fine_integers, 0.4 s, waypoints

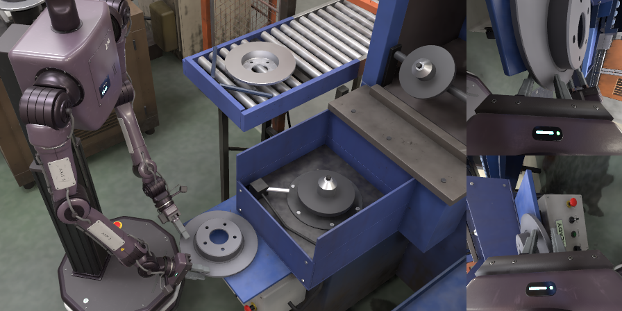R 422 -185 613, 81 30 -51, -44 -28 -85, 27. L 322 -46 613, 63 -50 -60, 34 -52 78, 40. Camera 691 -1074 2149, -13 68 -72, 98 18 0
42235,-18498,61347,-18803,11609,-7792,2722,32225,-4597,61343,21426,7837,6005,3983

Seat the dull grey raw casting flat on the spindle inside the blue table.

42056,-17514,64847,-20338,10142,-8859,16,33209,-4418,64843,21161,6808,7163,2948
